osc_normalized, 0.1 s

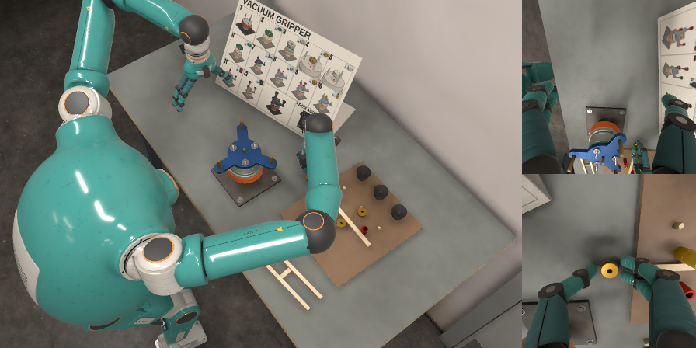R 555 -98 23, 0 0 -100, 9 -100 0, 33, tips 0 -25 146, 12 24 146, -12 24 147. L 384 218 164, -1 0 -100, 100 9 -1, 126, tips 0 84 140, 12 -83 141, -12 -83 141. Base. Camera 63 -672 1284, 25 44 -86, 87 -50 0

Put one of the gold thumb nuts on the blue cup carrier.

[-0.002, -0.002, -0.006, 0.000, 0.000, 0.000, 0.48, 0.000, 0.000, 0.000, 0.000, 0.000, 0.000, 0.000, 0.000, 0.000, 0.000, 0.000, 0.000, 0.000, 0.000, 0.000, -1.00, 0.000, 0.000, 0.000, 0.000, 0.000, 0.000, 0.000, 0.000, 0.000, 0.000, 0.000, 0.000]
